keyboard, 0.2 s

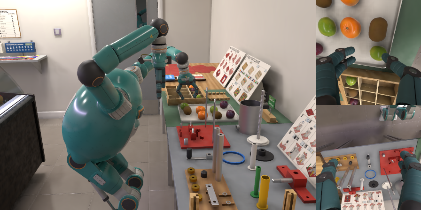R 2 321 1100, 0 100 0, 5 0 100, 126, tips 0 -75 146, 12 74 147, -12 74 147. L 173 529 1656, 18 98 1, -98 18 0, 56, tips 0 37 145, 12 -36 147, -12 -35 147. Base. Camera 629, -1 33 94, 100 2 0

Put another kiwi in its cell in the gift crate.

L> a10 f11 s31 l1
